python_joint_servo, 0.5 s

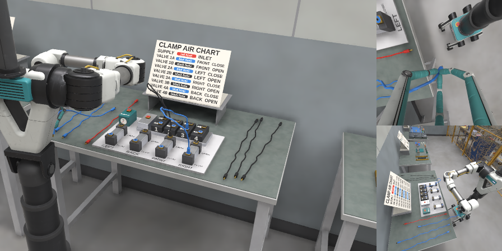R joints 79 9 -89 100 -102 91 144, 369 129 980, 2 2 -100, -60 80 0, 4, tips 0 -10 199, 6 3 198, -7 5 200. Torso joints 452. Base. Camera -934 -678 1803, 86 14 -48, 18 -98 5
arm.servo_j([1.384, 0.154, -1.547, 1.742, -1.778, 1.582, 2.508])
arm.gripper.move(0.004)
arm.move_thumb(0.000, -0.010, 0.199)
arm.move_index(0.006, 0.003, 0.198)
arm.move_middle(-0.007, 0.005, 0.200)
torso.move(0.452)
base.move(0.000, 0.000, 0.000)

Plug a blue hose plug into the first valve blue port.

arm.servo_j([1.579, 0.154, -1.390, 1.871, -1.621, 1.699, 2.326])
arm.gripper.move(0.000)
arm.move_thumb(0.000, -0.002, 0.197)
arm.move_index(0.000, 0.000, 0.196)
arm.move_middle(0.003, -0.002, 0.195)
